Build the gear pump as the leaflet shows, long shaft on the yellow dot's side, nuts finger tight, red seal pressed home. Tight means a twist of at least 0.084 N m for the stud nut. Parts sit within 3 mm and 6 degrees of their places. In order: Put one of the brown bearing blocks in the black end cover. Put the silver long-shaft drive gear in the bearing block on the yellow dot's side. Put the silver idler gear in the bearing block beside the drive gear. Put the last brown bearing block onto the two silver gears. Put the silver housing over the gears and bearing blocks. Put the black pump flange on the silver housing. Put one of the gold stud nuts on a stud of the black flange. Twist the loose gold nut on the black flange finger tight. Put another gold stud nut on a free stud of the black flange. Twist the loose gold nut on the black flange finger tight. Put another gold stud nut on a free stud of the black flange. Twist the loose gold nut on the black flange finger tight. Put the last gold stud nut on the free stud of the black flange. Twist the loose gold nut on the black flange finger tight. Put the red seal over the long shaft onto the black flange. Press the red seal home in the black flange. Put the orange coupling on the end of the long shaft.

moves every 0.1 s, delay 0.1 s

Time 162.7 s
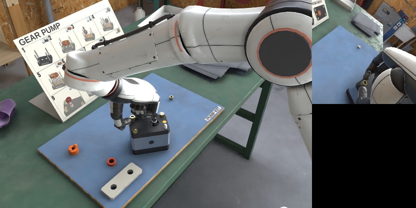C540 R483648410498600501571501571009t524545654i525588656m509563598r486557588l470556579e544540336

R501498500499500501500m499500503r500500503l500501504
R499498503m500500503l501500503
R495499506r500500503
R492500502l501499501
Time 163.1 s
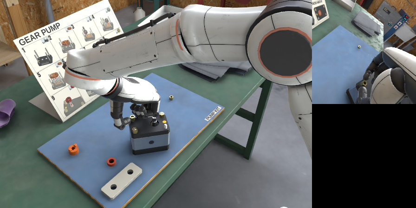C540 R482647411497600500571502571009t524545654i525589657m509562604r486557592l470556584e543540337

R490499494r500500502
R495498490
R505499492
R510500491
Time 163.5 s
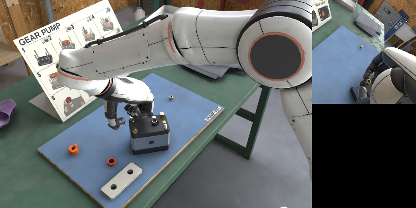C540 R480647410497600500571502571010t524545654i525591657m509562605r486557594l470555585e542541336

R509500488i500497499
R511499496i500496499
R518499511
R515499517
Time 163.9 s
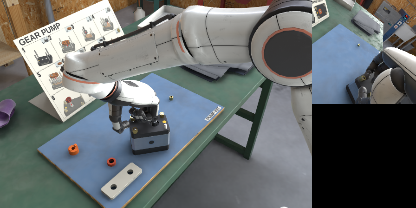C540 R484647408497600500571502571009t524545654i525588657m509562605r486557594l470555584e546538335

R501499511i500501500
R493499508t501501500i500501500
R493499511t503503499
R491499505t504504499
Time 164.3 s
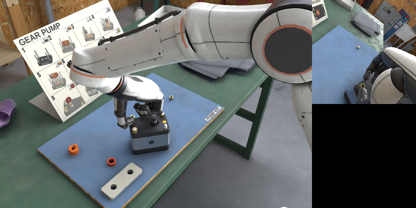C540 R484647413497600500571502571014t522540656i525589657m509562605r486557594l470555584e544540337

R484499490t504506498
R488500483t502505499
R502500487t499500500
R510500490
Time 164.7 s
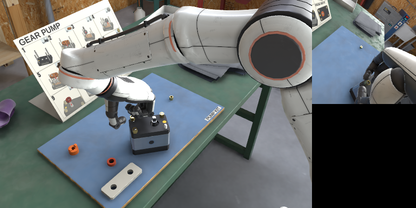C540 R480648410498600500571501571009t526546654i525590657m509562605r486557594l470555584e542541336

R508499488i500498499
R510499496i500497499
R519500511
R516500517
